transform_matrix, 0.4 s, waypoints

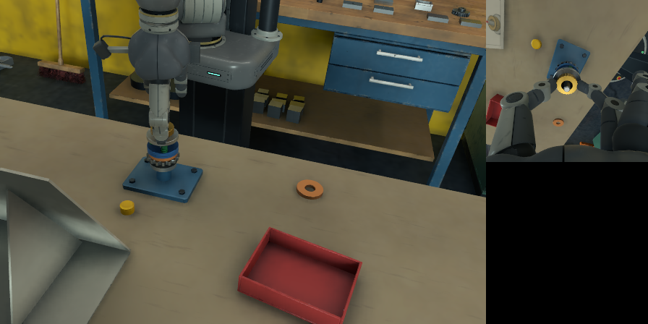R 528 141 133, 0 0 -100, -91 -41 0, 35, tips 0 -30 175, 30 118 163, 0 28 177, -30 115 165. Camera 1144 482 565, -77 -23 -59, -34 94 8
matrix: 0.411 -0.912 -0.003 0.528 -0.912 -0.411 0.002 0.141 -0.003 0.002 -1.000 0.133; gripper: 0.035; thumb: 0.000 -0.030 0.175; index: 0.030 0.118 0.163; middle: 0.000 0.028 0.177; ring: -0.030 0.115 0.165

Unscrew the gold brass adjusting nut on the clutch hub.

matrix: 0.844 -0.536 -0.005 0.529 -0.536 -0.844 -0.001 0.140 -0.004 0.003 -1.000 0.134; gripper: 0.020; thumb: 0.000 -0.009 0.168; index: 0.030 0.105 0.171; middle: 0.000 -0.005 0.164; ring: -0.030 0.108 0.170
